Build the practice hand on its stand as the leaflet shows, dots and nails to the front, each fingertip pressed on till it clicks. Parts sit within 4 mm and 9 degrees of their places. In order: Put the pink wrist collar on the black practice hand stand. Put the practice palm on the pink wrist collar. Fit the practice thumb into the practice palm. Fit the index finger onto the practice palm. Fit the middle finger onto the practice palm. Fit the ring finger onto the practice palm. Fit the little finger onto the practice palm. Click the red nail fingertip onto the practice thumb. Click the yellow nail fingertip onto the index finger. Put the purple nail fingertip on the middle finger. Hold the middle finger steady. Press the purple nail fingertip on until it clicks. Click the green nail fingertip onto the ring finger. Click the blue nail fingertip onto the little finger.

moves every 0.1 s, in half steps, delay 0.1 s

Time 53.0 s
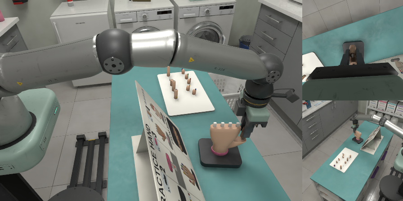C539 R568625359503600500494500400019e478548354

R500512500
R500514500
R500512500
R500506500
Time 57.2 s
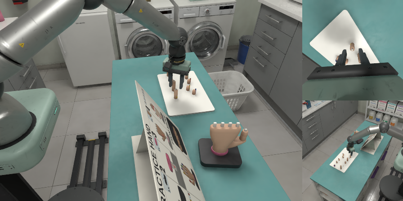C539 R521636440500600500408500539038e454526405

R500530500498506500500
R502542500500506500500
R502538502
R500526500500500500500
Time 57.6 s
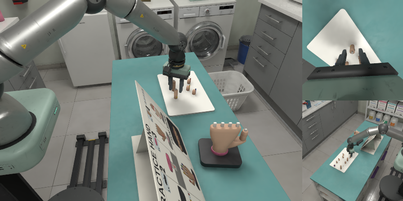C539 R521642440500600500410500543038e455530407

R500514500
R500510500500500500462
hold
hold
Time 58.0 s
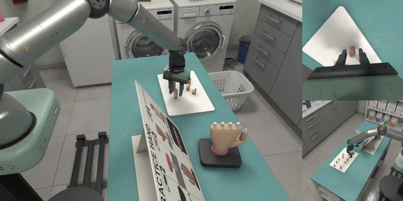C539 R521646440500600500410500543033e456533408

hold
R500498500
R500488500
R500476498
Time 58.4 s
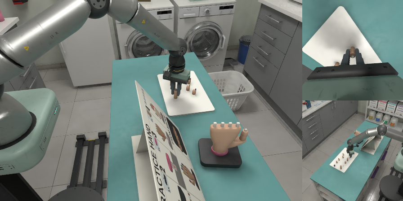C539 R521646440500600500410500544016e456533407

R503458494500494500500
R506442487500488500500
R517430468500472500500
R526428447500452500500
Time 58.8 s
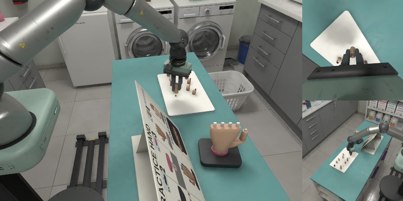C539 R522635438501600500407501537016e454527405

R534436428500434502500
R540448417500424502500
R545458411500420500500
R545462409500416500500
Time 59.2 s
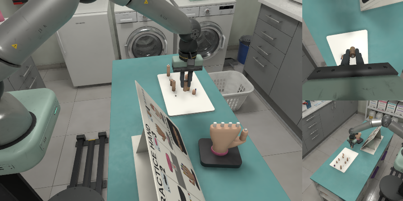C539 R530622421500600500401500485016e457519392

R547464408500416500500e525494423
R547466408500416500500e525500423
R547466408500414500500
R545468409500414500500
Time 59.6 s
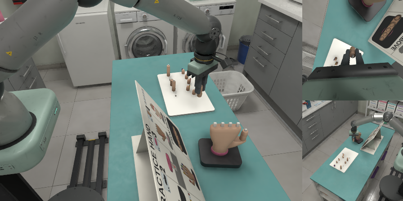C539 R540614400500600500431500428016e462517376

R545470409500416500500
R545470409500416500500
R545470409500414500500
R545472407500416500500
